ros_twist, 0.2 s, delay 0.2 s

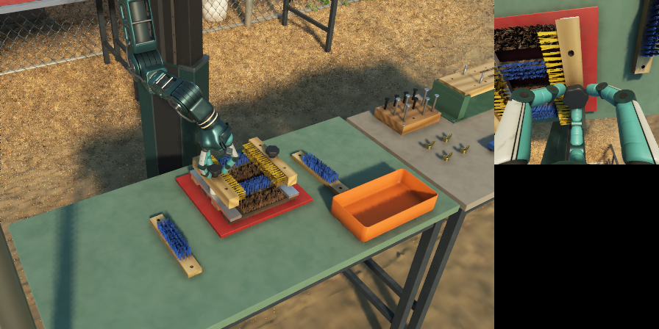R 236 338 127, 0 -1 -100, 34 -94 1, 38, tips 0 -29 151, 22 13 152, -24 14 152. Base. Camera 1285 862 1044, -74 -30 -61, -40 92 4

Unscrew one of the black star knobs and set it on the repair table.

twist: {linear: {x: 0.000, y: -0.002, z: 0.001}, angular: {x: -0.02, y: 0.01, z: 0.70}}
gripper: {position: 0.019}
thumb: {thumb_x: 0.000, thumb_y: 0.083, thumb_z: -0.034}
index: {index_x: -0.103, index_y: -0.059, index_z: -0.058}
middle: {middle_x: 0.100, middle_y: -0.058, middle_z: -0.056}
cmd_vel: {linear: {x: 0.000, y: 0.000}, angular: {z: 0.00}}
